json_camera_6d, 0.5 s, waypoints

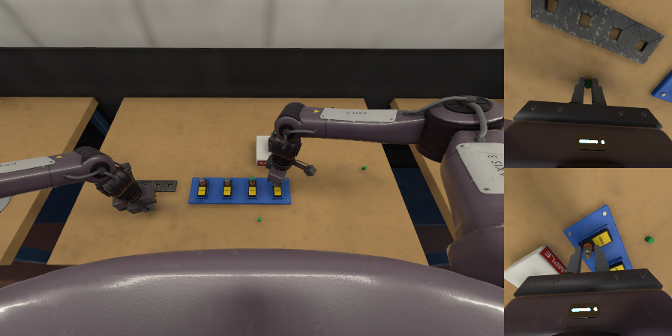R 90 43 722, 0 50 87, -42 79 -45, 23. L -362 140 715, 0 50 86, 97 -22 13, 13. Base. Head 0 60. Camera 704, 0 -50 -86
{"right": {"position": [0.090, 0.043, 0.722], "rotation": [0.909, 0.362, -0.210, -0.418, 0.787, -0.454], "gripper": 0.023}, "left": {"position": [-0.362, 0.140, 0.715], "rotation": [-0.259, -0.835, 0.486, 0.966, -0.222, 0.132], "gripper": 0.013}, "base": [0.000, 0.000, 0.000], "head": [0.001, 1.039]}

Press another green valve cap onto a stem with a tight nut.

{"right": {"position": [0.090, 0.043, 0.722], "rotation": [0.778, -0.543, 0.315, 0.628, 0.673, -0.392], "gripper": 0.023}, "left": {"position": [-0.353, 0.121, 0.692], "rotation": [-0.327, -0.816, 0.477, 0.945, -0.283, 0.164], "gripper": 0.000}, "base": [0.000, 0.000, 0.000], "head": [0.003, 1.038]}
